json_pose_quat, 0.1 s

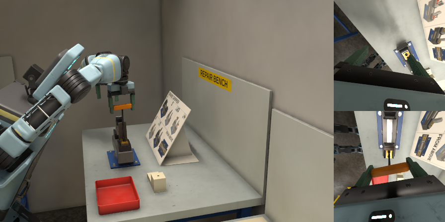R 471 93 1137, 0 1 -100, 91 42 0, 89. L 382 372 1126, 1 0 -100, 82 -57 0, 110. Base. Camera 560 -1385 1546, 7 96 -28, 100 -8 -2
{"right": {"position": [0.471, 0.093, 1.137], "rotation": [0.003, -0.538, -0.843, -0.003], "gripper": 0.089}, "left": {"position": [0.382, 0.372, 1.126], "rotation": [0.000, 0.887, 0.461, 0.003], "gripper": 0.110}, "base": [0.000, 0.000, 0.000]}

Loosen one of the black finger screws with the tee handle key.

{"right": {"position": [0.472, 0.093, 1.135], "rotation": [0.003, -0.537, -0.843, -0.003], "gripper": 0.079}}
